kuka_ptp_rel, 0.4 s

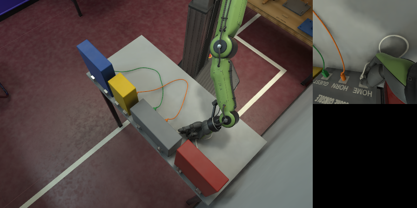R joints 13 46 32 -75 -64, 166 -719 47, -75 -66 -6, 8 0 -100, 0, tips 15 36 124, 16 59 125, 7 45 63, -10 43 56. Torso joints 788. Camera 293 -1042 1029, -27 34 -90, 82 57 -3

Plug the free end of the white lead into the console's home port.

PTP_REL {A1 1.19, A2 0.20, A3 -2.39, A4 1.97, A5 -0.47}
GRIP(0.0)
